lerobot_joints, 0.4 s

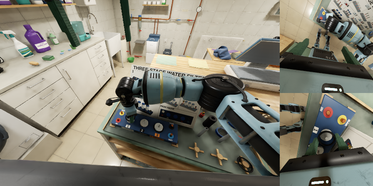R joints 104 1 -98 86 -93 82 -28, 425 73 935, 0 0 -100, 92 40 0, 56. L joints 138 25 -72 89 125 -115 85, 381 103 1335, -4 -8 -100, 12 -99 7, 110. Torso joints 472. Base. Head 3 45. Camera 151 5 1394, 71 4 -71, 5 -100 0
{"right_j1.pos": 104.3, "right_j2.pos": 0.7, "right_j3.pos": -97.6, "right_j4.pos": 85.6, "right_j5.pos": -92.7, "right_j6.pos": 82.3, "right_j7.pos": -28.4, "right_grip.pos": 51, "left_j1.pos": 138.5, "left_j2.pos": 25.1, "left_j3.pos": -71.7, "left_j4.pos": 88.7, "left_j5.pos": 125.0, "left_j6.pos": -115.2, "left_j7.pos": 84.8, "left_grip.pos": 100, "t1.pos": 471.6, "forward.pos": 0.0, "left.pos": 0.0, "turn_left.pos": 0.0, "pan.pos": 3.0, "tilt.pos": 44.9}

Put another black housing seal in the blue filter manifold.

{"right_j1.pos": 103.1, "right_j2.pos": 1.0, "right_j3.pos": -98.4, "right_j4.pos": 85.7, "right_j5.pos": -94.0, "right_j6.pos": 80.9, "right_j7.pos": -28.0, "right_grip.pos": 42, "left_j1.pos": 138.5, "left_j2.pos": 25.1, "left_j3.pos": -71.7, "left_j4.pos": 88.7, "left_j5.pos": 125.0, "left_j6.pos": -115.2, "left_j7.pos": 84.8, "left_grip.pos": 100, "t1.pos": 471.6, "forward.pos": -0.2, "left.pos": -0.1, "turn_left.pos": 0.0, "pan.pos": 3.0, "tilt.pos": 44.9}
